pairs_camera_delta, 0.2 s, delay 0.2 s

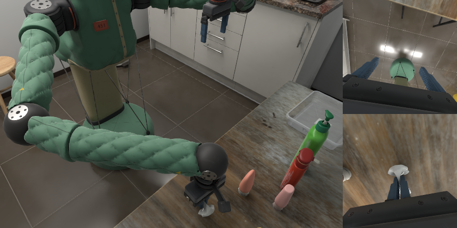R 91 263 718, 0 72 69, -79 42 -44, 5. L 166 -314 948, 0 72 69, -72 48 -50, 110. Camera 1461, 0 -72 -69

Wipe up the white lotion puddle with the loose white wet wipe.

R: position x=+0 y=+0 z=-1 grip=+21 | L: position x=+0 y=+0 z=+0
